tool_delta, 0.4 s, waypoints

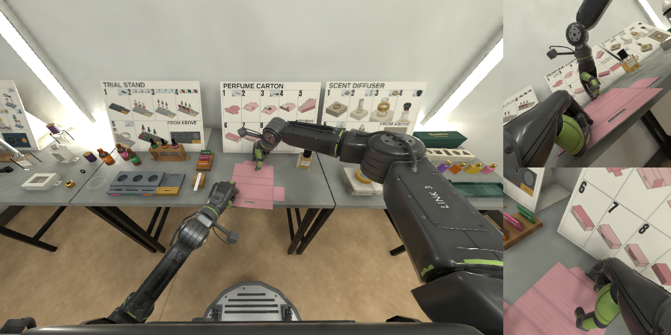R 16 517 494, -18 95 -25, -11 24 97, 42, tips 15 9 117, 15 87 118, 6 44 75, -10 40 66, -21 39 59. L -57 528 358, 29 75 59, -26 66 -71, 0, tips 22 -44 80, 17 -50 125, 6 -43 74, -10 -40 66, -22 -39 60. Base. Camera 537, 0 74 68, 100 0 0

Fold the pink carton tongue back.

R501496507501500500498t500500500i501495500m500499499r500500500l500500500 L498506508498499500500t501500501i499498500m500500500r500500500l500500500 B500500500
